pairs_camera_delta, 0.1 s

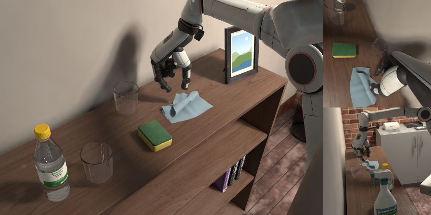R 46 -72 1070, 25 78 57, -96 14 24, 17, tips 22 39 177, 22 93 179, 8 61 105, -14 57 94, -30 55 84. Camera 1631, 3 -79 -62

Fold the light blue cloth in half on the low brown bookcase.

position x=+11 y=-6 z=+16 rotation rx=+0.7 ry=-4.8 rz=+3.0 grip=-7 thumb thumb_x=+0 thumb_y=+5 thumb_z=+0 index index_x=+1 index_y=-6 index_z=+0 middle middle_x=+0 middle_y=+0 middle_z=+0 ring ring_x=+0 ring_y=+0 ring_z=+0 little little_x=+0 little_y=+0 little_z=-1
